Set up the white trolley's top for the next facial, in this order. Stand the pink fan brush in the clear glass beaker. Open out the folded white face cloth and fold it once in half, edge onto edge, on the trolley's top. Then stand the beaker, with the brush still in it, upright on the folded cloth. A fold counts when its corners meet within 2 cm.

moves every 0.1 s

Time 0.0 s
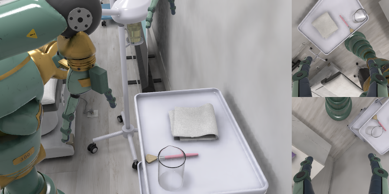C537 R477578338500600500562500578083t500451596i500549597e418548318 L507572422500600500437500422083t500550596i500451597e461549461

R498499500 L498499500
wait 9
L498500499
L499501498497500500500
L499504495493499501500
L499507491489497502500e502505504
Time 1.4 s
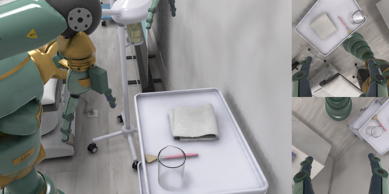C537 R477578338500600500562500578083t500451596i500549597e418548318 L507573421499600495438496422083t500550596i500451597e461550462

L499510487485496504500e502505504
L499511482481495505500e504509507
L500511478477493507500e506513510
L500510475473491510500e507516511
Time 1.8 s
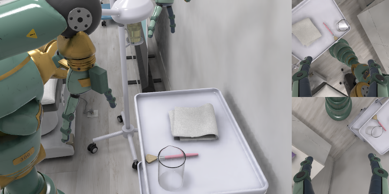C537 R477578338500600500562500578083t500451596i500549597e418548318 L507578413493594467446469422083t500550596i500451597e463554465

L500507471469488513500e508518512
L501503469466485517500e509521512
L503499468464482521500e510523511
L506495468464479526500e511526511
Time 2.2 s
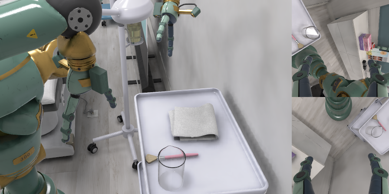C537 R477578338500600500562500578083t500450596i500549597e418548318 L508580401485569429470429436083t500550596i500451597e466563471

L511492471464477532500e513528510
L517493475465475538500e514530508
L523497478467474545500e515531505
L527506481470474551500
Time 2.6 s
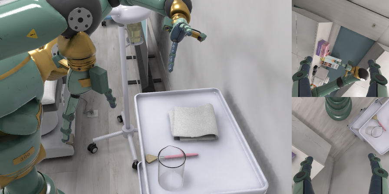C537 R477578338500600500562500578083t500450596i500549597e418548318 L516576387498510401541409490083t500550596i500451597e472575474

L529519482475475557500
L526533481481477563500
L518543479486481567500
L507538479488488566500
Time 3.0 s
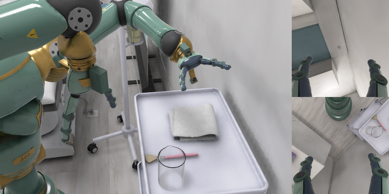C537 R477578338500600500562500578083t500450596i500549597e418548318 L528589379533496406593482533083t500550596i500451597e480589473

L499518482486494558500
L495495488483498549500
L495484492483499545500
L496495494493498545500
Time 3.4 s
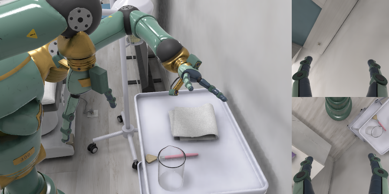C537 R477578338500600500562500578083t500450596i500549597e418548318 L528592373538503407578553533083t500550596i500451597e484594470

L495516497509496539500
L494530503521495530500
L493534509526495524500e508506493
L491533514528494521500e508506493
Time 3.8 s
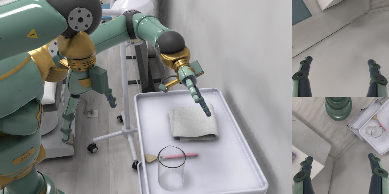C537 R477578338500600500562500578083t500450596i500549597e418548318 L527600374535538414539578550083t500550596i500451597e487596467

Re502501500 L489529518527494519500e507500493
L488524521526494517500e507500494
L486521526528493516500e507499493
Re502501500 L486515526526493513500e506498493
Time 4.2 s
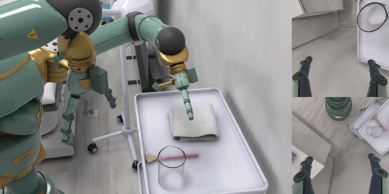C537 R477578338500600500562500578083t500450596i500549597e418548318 L522614384524579444511555583083t500550596i500451597e489596465

L487510525523494511500e507498494
Re502501501 L488506524522494510500e505498494
L489503523520495508500
L490500521518495506500
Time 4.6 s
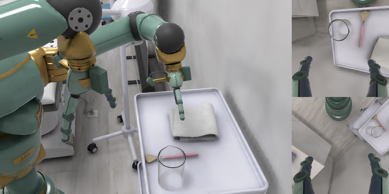C537 R477578338500600500562500578083t500450596i500549597e418548318 L517618395515596475497526596083t500550596i500451597e491595463

L491499519516496505500
L492497516513496504500
L494497513511497503500
L495497510508498502500
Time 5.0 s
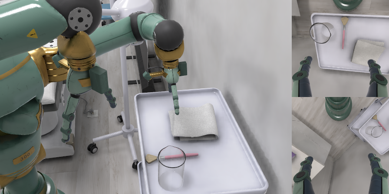C537 R477578338500600500562500578083t500450596i500549597e418548318 L514617402510599496491505599083t500550596i500451597e492595461

L496497507505499501500
L497498504503499501500
hold
hold
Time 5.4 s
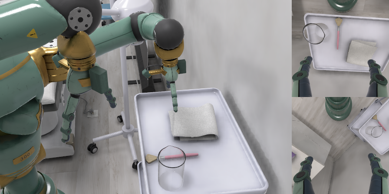C537 R477578338500600500562500578083t500450596i500549597e418548318 L514617405508600501489500599083t500550596i500451597e492595461

hold
hold
L498499500
L497498500
hold
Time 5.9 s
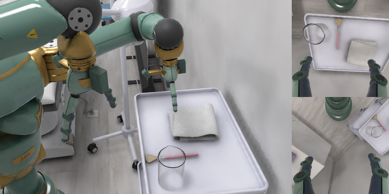C537 R477578338500600500562500578083t500450596i500549597e418548318 L513617405508600501489500599083t500550596i500451597e492595461

L498499499
hold
hold
L497505500t500495500i500508500
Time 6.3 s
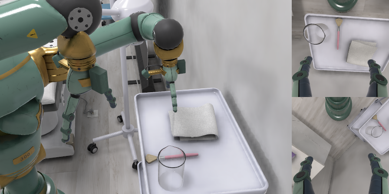C537 R477578338500600500562500578083t500450596i500549597e418548318 L513617404508600501489500599083t500549596i500451597e492595461

L495511500t500488496i500512496
L495515499t500488495i500511495
L495517498t500489492i500512490
L494518499t500488490i500511490
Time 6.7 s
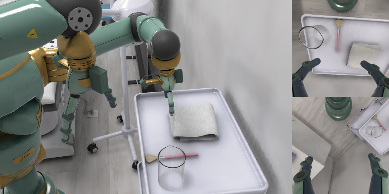C537 R477578338500600500562500578083t500450596i500549597e418548318 L512623404508600501489500599060t500536592i500465592e491596462

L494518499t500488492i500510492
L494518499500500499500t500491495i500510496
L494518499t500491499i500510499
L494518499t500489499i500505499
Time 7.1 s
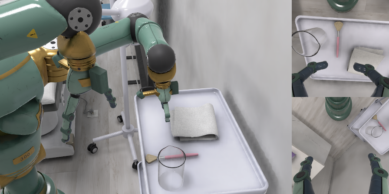C537 R477578338500600500562500578083t500450596i500549597e418548318 L510632404509600501489500599035t500523584i500478585e490597464

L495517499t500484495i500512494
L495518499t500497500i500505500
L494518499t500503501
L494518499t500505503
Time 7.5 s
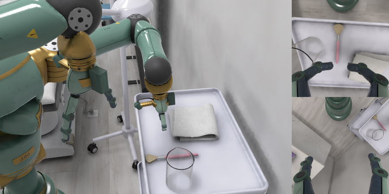C537 R477578338500600500562500578083t500450596i500549597e418548318 L508641403509600501489500599020t500516584i500485584e489598464

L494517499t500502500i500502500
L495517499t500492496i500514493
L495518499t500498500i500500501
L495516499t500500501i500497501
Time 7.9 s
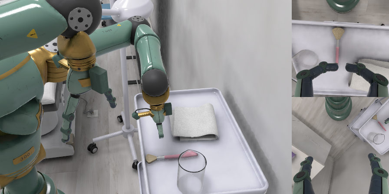C537 R477578338500600500562500578083t500450596i500549597e418548318 L506649403509600501489500599011t500513583i500491583e490599464

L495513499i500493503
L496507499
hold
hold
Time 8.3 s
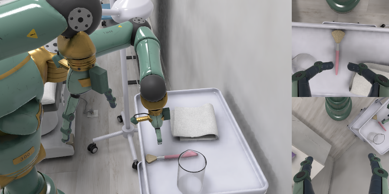C537 R477578338500600500562500578083t500450596i500549597e418548318 L505652403509600501489500599018t500515584i500486585e490600464

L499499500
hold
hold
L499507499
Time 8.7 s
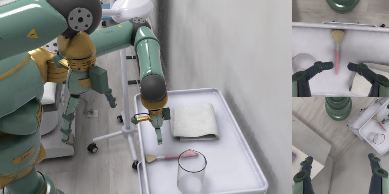C537 R477578338500600500562500578083t500450596i500549597e418548318 L506652403509600501489500599019t500515584i500486585e490600464

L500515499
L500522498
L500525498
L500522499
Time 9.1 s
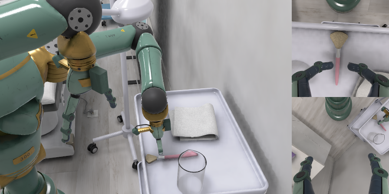C537 R477578338500600500562500578083t500450596i500549597e418548318 L506661402509600501489500599019t500515584i500486585e491603462

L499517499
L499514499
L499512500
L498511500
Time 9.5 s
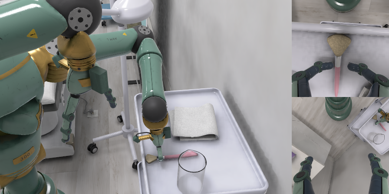C537 R477578338500600500562500578083t500450596i500549597e418548318 L506668402509600501489500599019t500515584i500486585e492605460

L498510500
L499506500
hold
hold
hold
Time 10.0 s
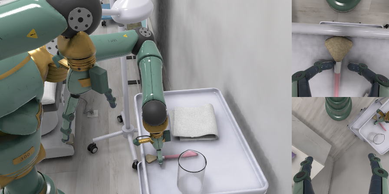C537 R477578338500600500562500578083t500450596i500549597e418548318 L506671402509600501489500599019t500515584i500486585e492606460

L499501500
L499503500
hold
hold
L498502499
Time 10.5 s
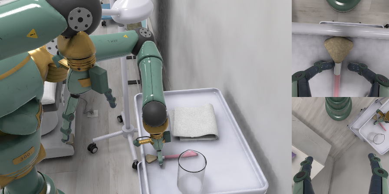C537 R477578338500600500562500578083t500450596i500549597e418548318 L506672402509600501489500599018t500515584i500486584e492606460

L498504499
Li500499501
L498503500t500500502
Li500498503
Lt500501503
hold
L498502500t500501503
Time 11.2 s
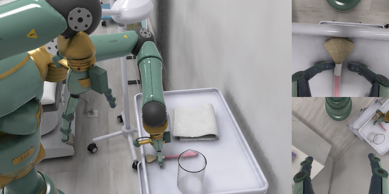C537 R477578338500600500562500578083t500450596i500549597e418548318 L506672402509600501489500599017t500515583i500486583e493607459

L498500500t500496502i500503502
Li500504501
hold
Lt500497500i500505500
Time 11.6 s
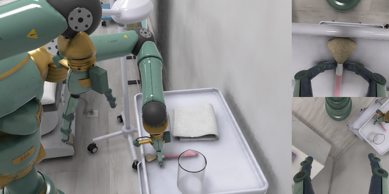C537 R477578338500600500562500578083t500450596i500549597e418548318 L506672402509600501489500599010t500511584i500489584e492607459

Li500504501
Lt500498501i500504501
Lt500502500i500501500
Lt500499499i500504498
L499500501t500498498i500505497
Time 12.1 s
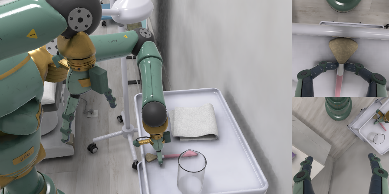C537 R477578338500600500562500578083t500450596i500549597e418548318 L506672401509600501489500599007t500510583i500492584e492607459

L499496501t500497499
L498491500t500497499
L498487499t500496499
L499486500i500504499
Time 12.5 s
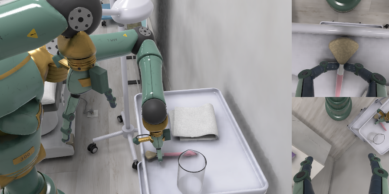C537 R477578338500600500562500578083t500450596i500549597e418548318 L506669402509600501489500599006t500510584i500493583e492606460

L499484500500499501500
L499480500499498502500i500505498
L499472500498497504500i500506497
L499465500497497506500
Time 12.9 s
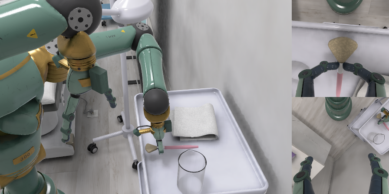C537 R477578338500600500562500578083t500450596i500549597e418548318 L506660402505600500486501599005t500509584i500493584e491603462

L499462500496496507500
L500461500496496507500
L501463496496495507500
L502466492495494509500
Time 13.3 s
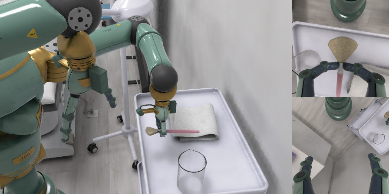C537 R477578338500600500562500578083t500450596i500549597e418548318 L507644401495600494480505598005t500509584i500493584e490599464

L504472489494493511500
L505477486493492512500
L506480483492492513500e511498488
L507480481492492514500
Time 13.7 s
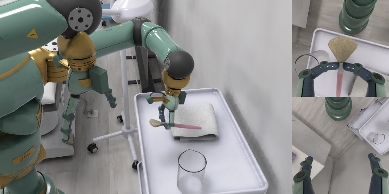C537 R477578338500600500562500578083t500450596i500549597e418548318 L509634396481597484469510595005t500509584i500493584e493598460

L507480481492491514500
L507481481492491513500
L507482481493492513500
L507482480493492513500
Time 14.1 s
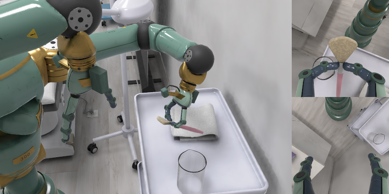C537 R477578338500600500562500578083t500450596i500549597e418548318 L512626387464588469455512588005t500509584i500493584e497598454

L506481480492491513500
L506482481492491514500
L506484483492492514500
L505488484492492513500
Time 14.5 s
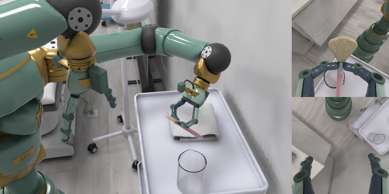C537 R477578338500600500562500578083t500450596i500549597e418548318 L515618379452575455441511580005t500509584i500493584e500599448

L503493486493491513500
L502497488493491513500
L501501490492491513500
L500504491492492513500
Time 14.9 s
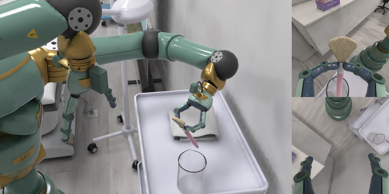C537 R477578338500600500562500578083t500450596i500549597e418548318 L517616372445556439428506570005t500509584i500493584e501602447

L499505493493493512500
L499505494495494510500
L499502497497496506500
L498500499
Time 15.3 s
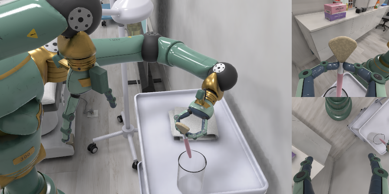C537 R477578338500600500562500578083t500450596i500549597e418548318 L518618369443543430422500563005t500509584i500493584e500604447

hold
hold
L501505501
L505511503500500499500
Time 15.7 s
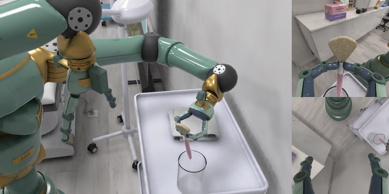C537 R477578338500600500562500578083t500450596i500549597e418548318 L518620370443542430422500563005t500509584i500493584e500605447

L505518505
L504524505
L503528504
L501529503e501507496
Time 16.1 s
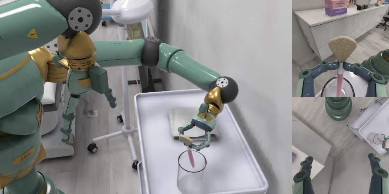C537 R477578338500600500562500578083t500450596i500549597e418548318 L521631372443543429422500563005t500509584i500493584e500608447

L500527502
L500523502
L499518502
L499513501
